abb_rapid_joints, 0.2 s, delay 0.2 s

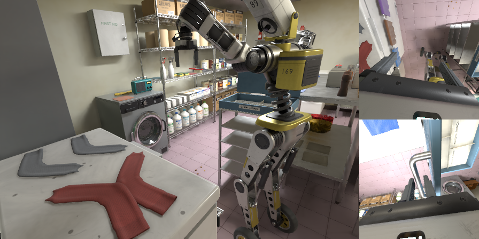R joints 134 67 -122 52 -76 95 -33, 454 -588 1187, 23 5 -97, -27 96 -2, 24. L joints -6 125 25 109 128 -93 30, 345 332 1213, 0 0 -100, 0 -100 0, 110. Torso joints 465. Base. Camera -509 896 1266, 81 -47 -34, -52 -85 -6
T_ROB_R: MoveAbsJ [133.9,67.0,-122.0,51.7,-76.3,95.0,-33.3], vmax, fine, tool0;
T_ROB_R: g_MoveTo 23.8;
T_ROB_L: MoveAbsJ [-6.3,125.1,25.3,108.7,128.5,-92.9,29.8], vmax, fine, tool0;
T_ROB_L: g_MoveTo 110.0;
Set_torso [465.3];
Set_base [0.0,0.0,0.0];

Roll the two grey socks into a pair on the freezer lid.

T_ROB_R: MoveAbsJ [135.1,66.3,-121.5,50.3,-76.7,96.9,-34.0], vmax, fine, tool0;
T_ROB_L: MoveAbsJ [-6.3,125.1,25.3,108.7,128.4,-92.9,29.8], vmax, fine, tool0;
